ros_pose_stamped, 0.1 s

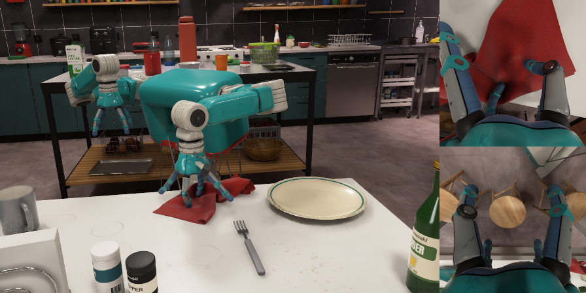R 447 9 102, 0 0 -100, 0 100 0, 126, tips 0 -73 123, 72 0 123, 0 72 123, -72 0 123. L 559 481 12, 1 0 -100, 94 33 1, 48, tips 0 32 123, 96 0 108, 0 -30 123, -92 0 112. Camera 1182 1079 426, -74 -60 -31, -62 78 -3
right_pose: {position: {x: 0.4468, y: 0.0087, z: 0.1019}, orientation: {x: -0.001, y: 1.000, z: -0.002, w: 0.000}}
right_gripper: {position: 0.1261}
right_thumb: {thumb_x: 0.0000, thumb_y: -0.0725, thumb_z: 0.1232}
right_index: {index_x: 0.0724, index_y: 0.0000, index_z: 0.1233}
right_middle: {middle_x: 0.0000, middle_y: 0.0724, middle_z: 0.1233}
right_ring: {ring_x: -0.0724, ring_y: 0.0000, ring_z: 0.1233}
left_pose: {position: {x: 0.5589, y: 0.4807, z: 0.0124}, orientation: {x: 0.577, y: 0.817, z: 0.003, w: 0.002}}
left_gripper: {position: 0.0482}
left_thumb: {thumb_x: 0.0000, thumb_y: 0.0315, thumb_z: 0.1231}
left_index: {index_x: 0.0964, index_y: 0.0000, index_z: 0.1084}
left_middle: {middle_x: 0.0000, middle_y: -0.0300, middle_z: 0.1225}
left_ring: {ring_x: -0.0919, ring_y: 0.0000, ring_z: 0.1123}

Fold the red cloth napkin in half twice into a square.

right_pose: {position: {x: 0.4471, y: 0.0090, z: 0.1020}, orientation: {x: -0.001, y: 1.000, z: -0.002, w: 0.000}}
left_pose: {position: {x: 0.5557, y: 0.4671, z: 0.0078}, orientation: {x: 0.511, y: 0.859, z: -0.002, w: 0.001}}
left_gripper: {position: 0.0533}
left_thumb: {thumb_x: 0.0000, thumb_y: 0.0317, thumb_z: 0.1233}
left_index: {index_x: 0.0959, index_y: 0.0000, index_z: 0.1081}
left_middle: {middle_x: 0.0000, middle_y: -0.0343, middle_z: 0.1237}
left_ring: {ring_x: -0.0951, ring_y: 0.0000, ring_z: 0.1092}
